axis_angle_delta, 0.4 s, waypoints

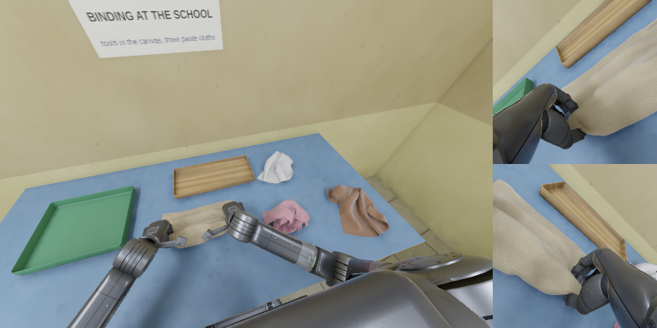R 372 -43 16, 5 0 -100, 99 9 5, 23, tips 15 23 124, 21 60 125, 4 61 125, -13 55 121, -28 57 109. L 369 190 16, 5 0 -100, -100 0 -5, 20, tips 15 -25 125, 21 -60 125, 4 -61 125, -13 -55 122, -28 -57 109. Base. Camera 66 -21 664, 66 -19 -72, -27 -96 0

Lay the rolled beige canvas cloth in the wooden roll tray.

right position: 0.0 -0.1 -0.4; rotation: -0.88 -0.38 -0.29 0.3; gripper: 1.6; thumb: 0.0 0.5 0.0; index: 0.0 -0.3 0.0; middle: 0.0 -0.3 -0.1; ring: 0.0 -0.2 0.0; little: 0.1 -0.2 0.0
left position: 0.0 0.1 -0.2; rotation: 0.85 0.38 0.37 0.1; gripper: 1.5; thumb: 0.0 -0.3 -0.1; index: 0.0 0.3 0.0; middle: 0.0 0.3 0.0; ring: 0.0 0.3 0.0; little: 0.0 0.3 0.0
